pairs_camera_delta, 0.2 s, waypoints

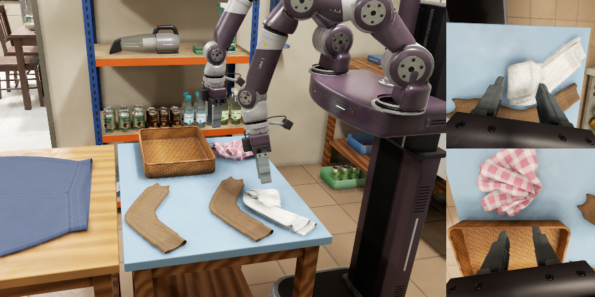R -32 -89 1373, -3 92 40, 42 37 -83, 39. L 114 77 1161, 16 97 15, 3 15 -99, 54. Base. Camera 1398, 3 -92 -40

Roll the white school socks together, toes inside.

L: position x=-1 y=+6 z=+1 rotation rx=+0.5 ry=-0.8 rz=-0.7 | base forward=+0 left=+0 turn_left=+0.0
